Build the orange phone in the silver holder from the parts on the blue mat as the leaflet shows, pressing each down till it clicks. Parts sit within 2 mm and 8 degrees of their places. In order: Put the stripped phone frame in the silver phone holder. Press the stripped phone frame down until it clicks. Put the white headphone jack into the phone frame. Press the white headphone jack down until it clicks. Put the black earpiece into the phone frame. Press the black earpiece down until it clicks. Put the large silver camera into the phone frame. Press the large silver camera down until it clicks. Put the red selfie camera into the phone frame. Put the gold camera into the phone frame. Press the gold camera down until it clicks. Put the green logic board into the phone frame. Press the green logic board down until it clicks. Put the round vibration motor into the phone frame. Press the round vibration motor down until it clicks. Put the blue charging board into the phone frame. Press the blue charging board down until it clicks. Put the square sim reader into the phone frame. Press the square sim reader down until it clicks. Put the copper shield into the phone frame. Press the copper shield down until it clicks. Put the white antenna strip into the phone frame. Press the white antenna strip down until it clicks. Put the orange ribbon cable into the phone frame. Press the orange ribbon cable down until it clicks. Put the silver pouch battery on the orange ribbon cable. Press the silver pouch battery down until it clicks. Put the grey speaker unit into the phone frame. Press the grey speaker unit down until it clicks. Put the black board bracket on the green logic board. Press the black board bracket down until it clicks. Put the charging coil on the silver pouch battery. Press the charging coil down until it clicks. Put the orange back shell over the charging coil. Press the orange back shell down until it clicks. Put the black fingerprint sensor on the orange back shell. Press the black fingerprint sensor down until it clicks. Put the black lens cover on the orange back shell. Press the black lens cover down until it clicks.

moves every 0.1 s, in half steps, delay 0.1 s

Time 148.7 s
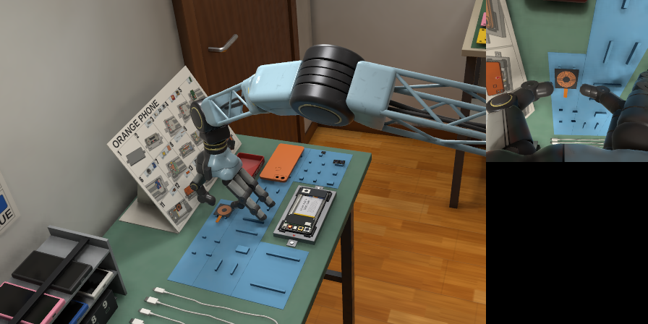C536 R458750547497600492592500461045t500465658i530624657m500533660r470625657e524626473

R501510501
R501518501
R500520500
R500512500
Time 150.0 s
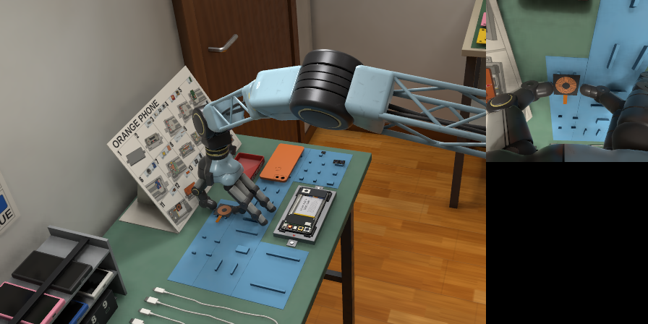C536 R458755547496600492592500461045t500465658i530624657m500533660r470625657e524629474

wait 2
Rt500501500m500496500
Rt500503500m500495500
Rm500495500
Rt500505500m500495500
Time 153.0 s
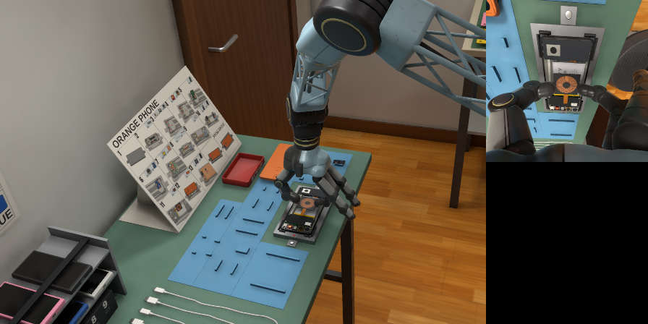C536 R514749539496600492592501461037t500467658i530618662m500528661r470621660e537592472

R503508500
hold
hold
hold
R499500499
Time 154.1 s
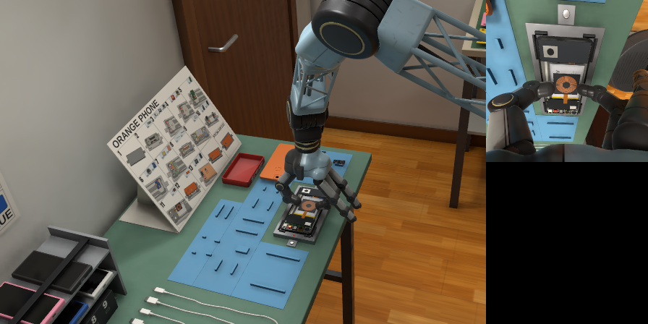C536 R515750539496600492592500461037t500467658i530618662m500528661r470621660e536593472

Rt500499500m500501500
hold
Rt500498500m500502500
Rt500498500i500502499m500504500r500501499
Rt500499500
hold
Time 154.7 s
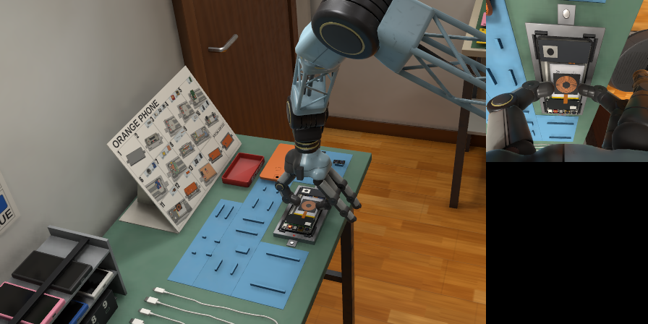C536 R515750539496600492592500461040t500466658i530619662m500529661r470621660e536593472

hold
hold
R500496500501500499500
R500490500502500493500
R507488496502500493500i500502498r500504497
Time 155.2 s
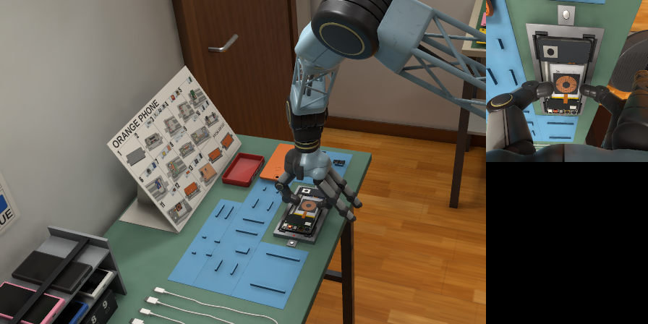C536 R515750539497600492592500461043t500465658i530620661m500532661r470620662e536593472

R520496489502500493500i500503497r500504496
R533500489502500493500t500501500i500504497r500504496
R536502486502500493500
R526504487500500494500r500502498
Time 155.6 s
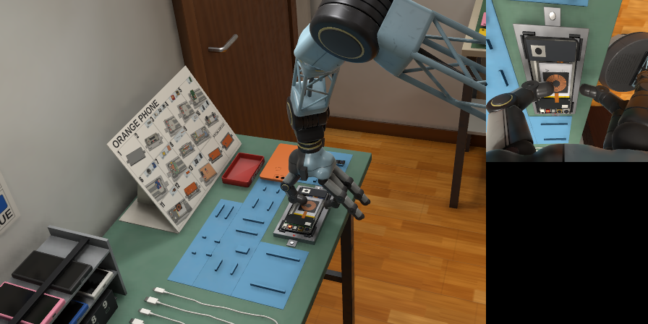C536 R520749537503600493592495461043t500466658i530624658m500532661r470623658e535593468

R512508492
R503510497
hold
R501504499
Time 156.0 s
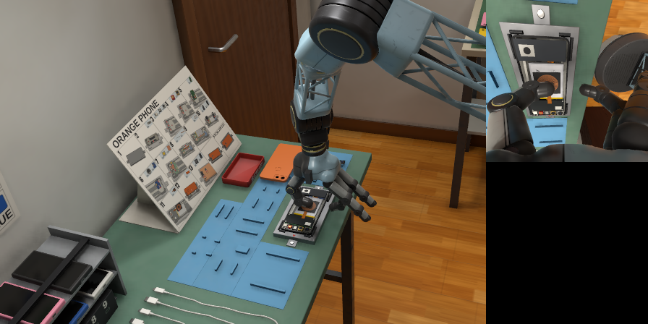C536 R522750536504600493592494461042t500466657i530624657m500532661r470624657e535593467

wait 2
R501492501t500496501m500503500
R500478508t500491507m500506505
R492464529500500500500t500489512m500509511
R484458553501500501500t500488515m500509514
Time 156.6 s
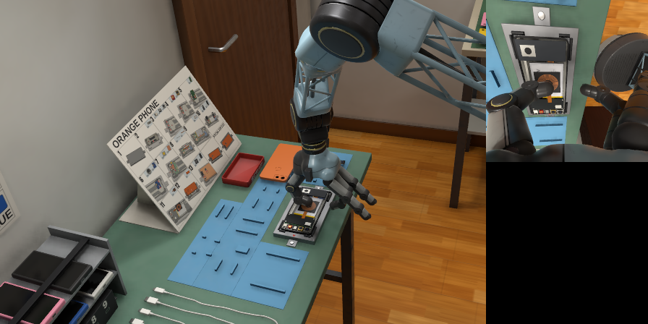C536 R522748536504600493592493461047t500464659i530624657m500534661r470624657e535592466

R474466581503500503500t500489513m500510513
R469478599504500502500t500490508m500511508e497534541
R467490609504500502500t500490503m500511503e495548551
R466496610503500503500t500491500m500509500e499552561
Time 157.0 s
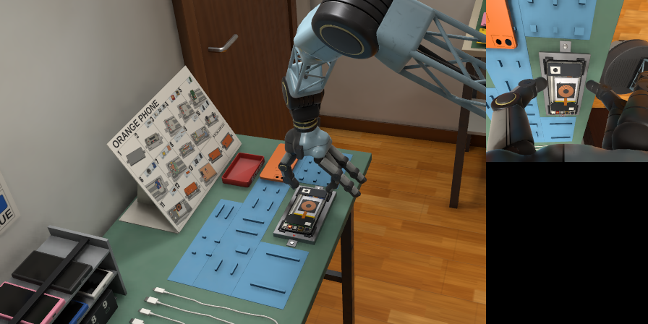C536 R517741552503600495592495461076t500449676i530624657m500548678r470624657e536594472

R467498615504500504500m500506500
R466502616504500504500
R464504612504500504500
R465506606504500504500
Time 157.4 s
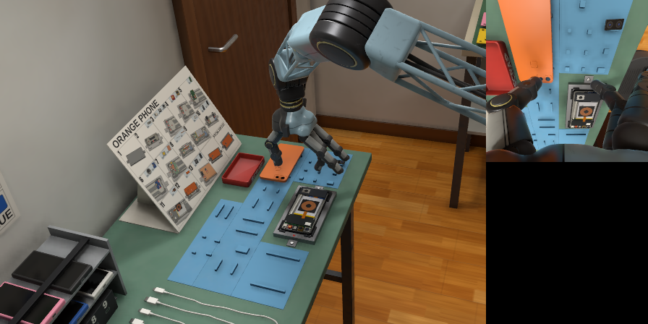C536 R510740577502600497592497461094t500440676i530624657m500557678r470624657e536607487

R471510592504500504500
R476516574504500504500
R484524547504500504500
R492526524
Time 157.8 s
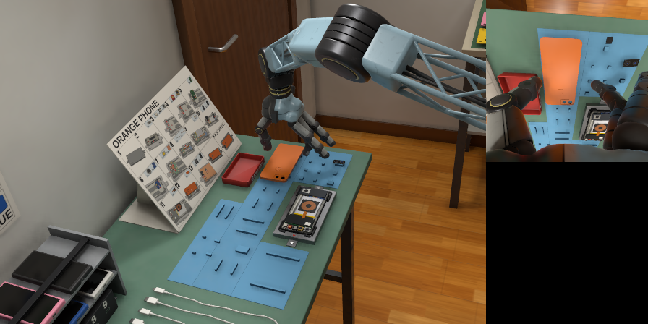C536 R503742597501600499592498461094t500440676i530624657m500557678r470624657e540622501

R495518507
hold
R501500499
hold
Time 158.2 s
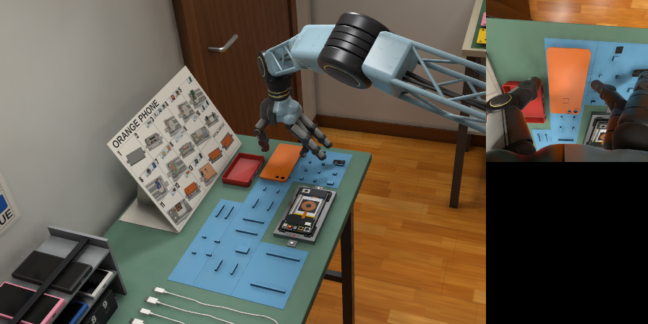C536 R502746600500600500592500461094t500440676i530624657m500557678r470624657e540626504

R500502500
R503514500
R504526499
R503524500
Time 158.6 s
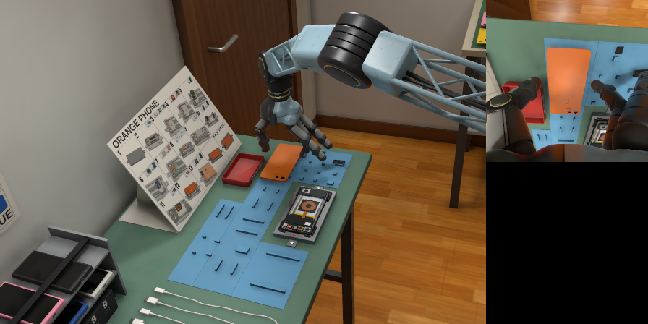C536 R502747600500600500592500461094t500440676i530624657m500557678r470624657e540626504

R500514500
R500508500
hold
R500502500
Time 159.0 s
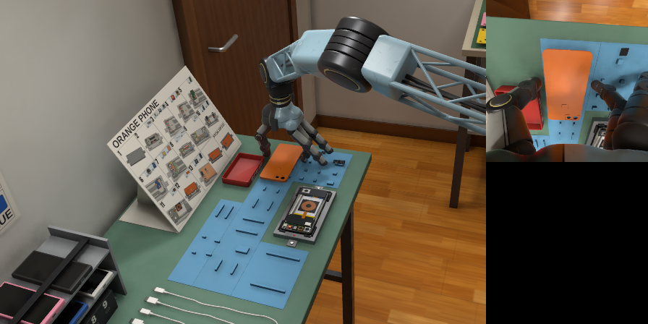C536 R503751600500600500592500461094t500440676i530624657m500557678r470624657e540629505

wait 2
Rt500505500m500497500
Rt500506500m500495500
hold
Rt500505500m500495500
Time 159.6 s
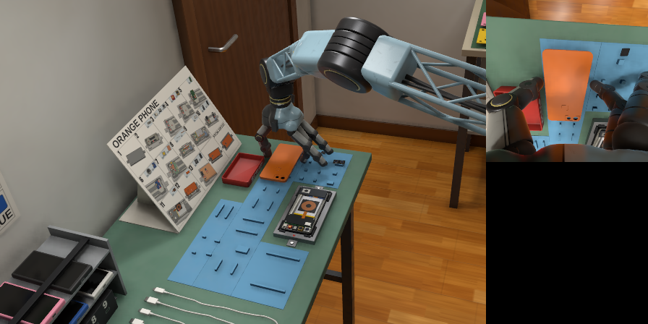C536 R503751600500600500592500461087t500444676i530624657m500554678r470624657e540629505

Rt500505500m500495500
Rm500495500
Rt500505500m500495499
Rt500502500m500497500r500499501
Rt500505500i500497503m500492499r500495504
Ri500493506r500493506
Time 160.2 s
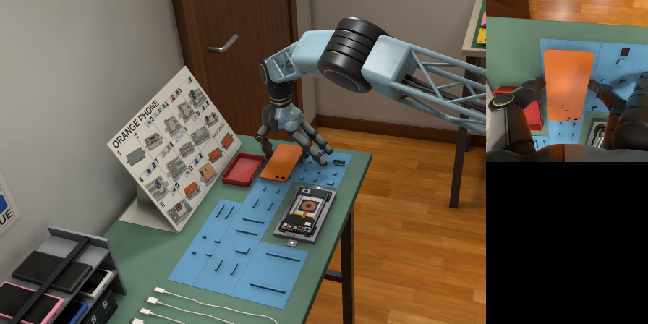C536 R503751600500600500592500461079t500448676i530624657m500550678r470624657e540629505

Rt500506500i500493506r500492506
Ri500492506m500492500r500492506
R501494499i500492506r500492506
R503486497i500492505r500492505
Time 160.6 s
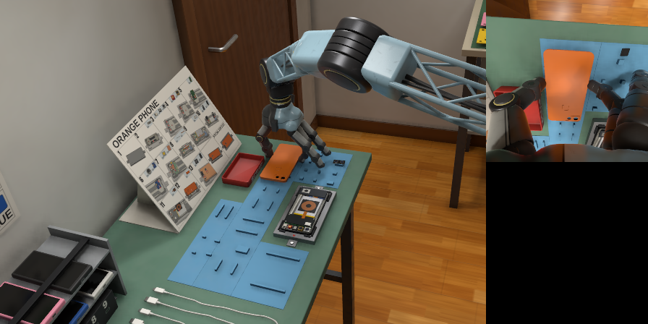C536 R503751600500600500592500461078t500448676i530616665m500549678r470615664e540629505

R505472485i500492505r500492505
R508458465i500493504r500492505
R512456440i500493504r500494504e484432444
R516464414i500493504r500494503e479426427
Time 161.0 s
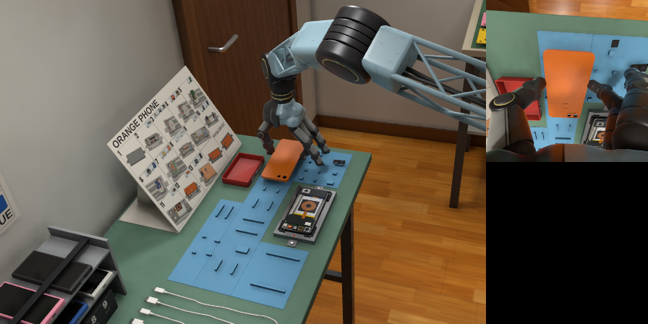C536 R504744595499600500592501461078t500448676i530607670m500549678r470606670e539622501

R520478400i500494503r500495503
R521490393
R523496392
R521496393
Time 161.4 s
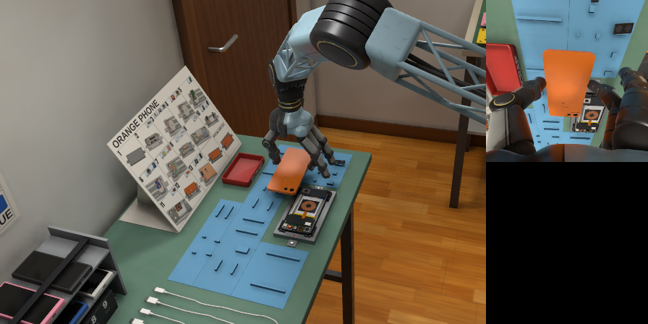C536 R508741576499600500592501461078t500448676i530600674m500549678r470601673e536605485

R523500395
R524508396
R521518410
R515526434
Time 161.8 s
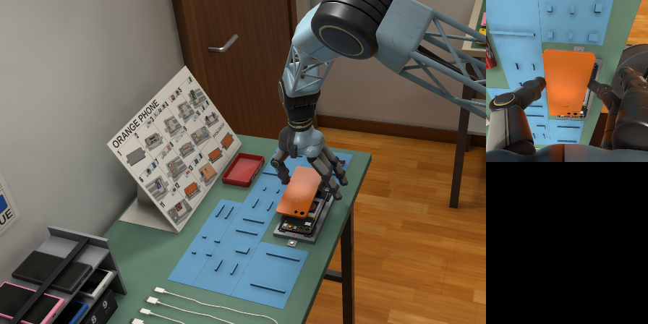C536 R513741553499600500592501461078t500448676i530600674m500549678r470600674e536593471

R510528461
R504522480
R502514493
R499508499
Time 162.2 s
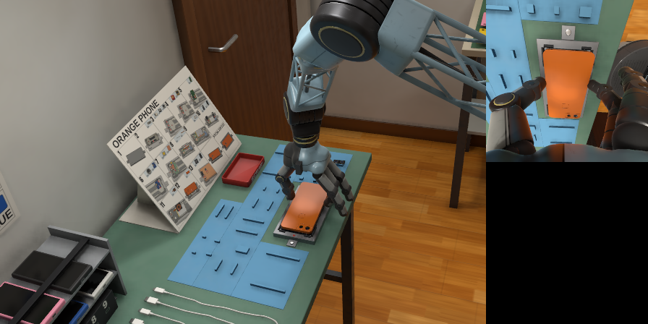C536 R515747543500600500592500461078t500448676i530600674m500549678r470600674e535592467

R499506501
R500502500
hold
hold
hold
